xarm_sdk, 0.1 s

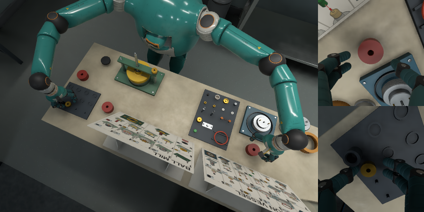R 632 -302 35, 0 1 -100, -87 49 1, 43, tips 0 -31 145, 12 29 146, -12 29 147. L 480 660 66, 0 0 -100, -59 -81 0, 73, tips 0 45 145, 12 -45 146, -12 -45 146. Base. Camera 756 271 917, -31 -13 -94, -39 92 0
right.set_servo_cartesian([632.3, -302.3, 34.6, 179.6, 0.2, -119.2])
right.set_gripper_position(289)
right.move_thumb(0.0, -30.6, 145.5)
right.move_index(11.5, 29.3, 146.3)
right.move_middle(-11.5, 29.4, 146.7)
left.set_servo_cartesian([479.5, 659.9, 65.7, 179.9, 0.1, -36.1])
left.set_gripper_position(492)
left.move_thumb(0.0, 45.4, 145.1)
left.move_index(11.5, -44.8, 146.3)
left.move_middle(-11.5, -44.7, 146.3)
base.move(0.0, 0.0, 0.0)

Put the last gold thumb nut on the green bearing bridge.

right.set_servo_cartesian([631.6, -302.9, 28.4, 179.7, 0.3, -119.2])
right.set_gripper_position(285)
right.move_thumb(0.0, -30.9, 145.5)
right.move_index(11.5, 29.8, 146.6)
right.move_middle(-11.5, 29.4, 147.1)
left.set_gripper_position(496)
left.move_thumb(0.0, 45.2, 145.2)
left.move_index(11.5, -45.1, 146.3)
left.move_middle(-11.5, -45.0, 146.3)
base.move(0.0, -0.1, 0.0)
